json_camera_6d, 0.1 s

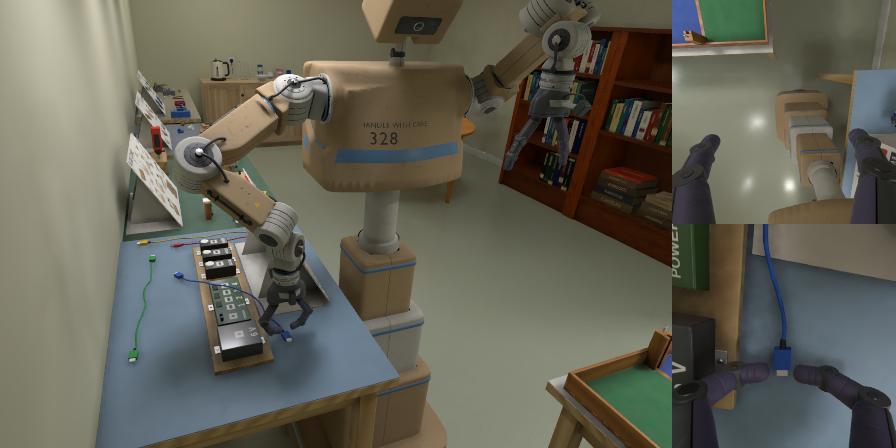R -118 258 1048, -3 90 43, 88 -17 44, 20, tips 0 -21 129, 0 16 129. L 423 -133 918, -4 90 43, -93 12 -34, 126, tips 0 75 146, 0 -74 147. Base. Camera 705, 4 -90 -43
{"right": {"position": [-0.118, 0.258, 1.048], "rotation": [-0.471, -0.391, 0.791, 0.882, -0.173, 0.439], "gripper": 0.020, "thumb": [0.000, -0.021, 0.129], "index": [0.000, 0.016, 0.129]}, "left": {"position": [0.423, -0.133, 0.918], "rotation": [0.362, 0.413, -0.836, -0.931, 0.122, -0.343], "gripper": 0.126, "thumb": [0.000, 0.075, 0.146], "index": [0.000, -0.074, 0.147]}, "base": [0.000, 0.000, 0.000]}

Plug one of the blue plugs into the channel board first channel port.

{"right": {"position": [-0.118, 0.266, 1.052], "rotation": [-0.471, -0.390, 0.791, 0.881, -0.173, 0.439], "gripper": 0.023, "thumb": [0.000, -0.021, 0.130], "index": [0.000, 0.020, 0.130]}, "left": {"position": [0.424, -0.133, 0.918], "rotation": [0.362, 0.412, -0.836, -0.931, 0.121, -0.344], "gripper": 0.126, "thumb": [0.000, 0.075, 0.146], "index": [0.000, -0.074, 0.147]}, "base": [0.000, 0.000, 0.000]}
